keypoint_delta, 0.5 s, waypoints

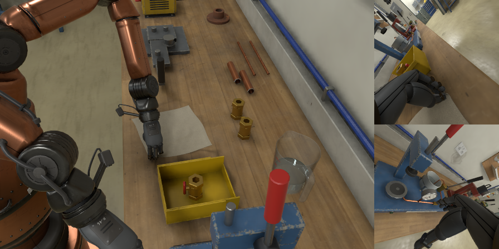R -96 550 258, 0 100 0, 80 0 -59, 81, tips 13 -10 103, 18 89 104, 3 90 105, -11 90 102. L -106 814 721, -2 100 2, -32 -2 95, 1, tips 13 -33 105, 21 -47 106, 6 -45 105, -8 -34 56. Camera 827, 1 69 73, 100 -1 0

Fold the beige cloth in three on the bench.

R500500501 L499504505500499498497500506t501490498i498509498m499507499r500499500
